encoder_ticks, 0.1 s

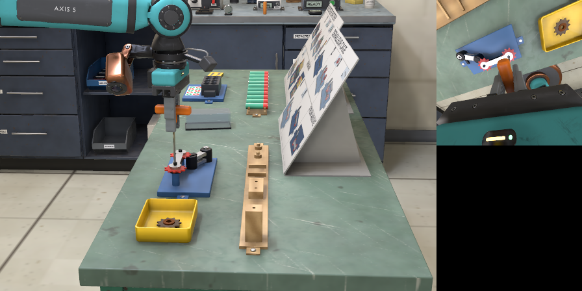R joints -13 -4 100 0 84 -158, 605 127 147, 0 0 -100, -15 -99 0, 16. Camera 786 -1182 556, -6 94 -33, 100 6 -1
1898,2005,3184,2047,3002,251,16

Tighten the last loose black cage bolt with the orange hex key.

1898,2006,3187,2047,2999,248,0
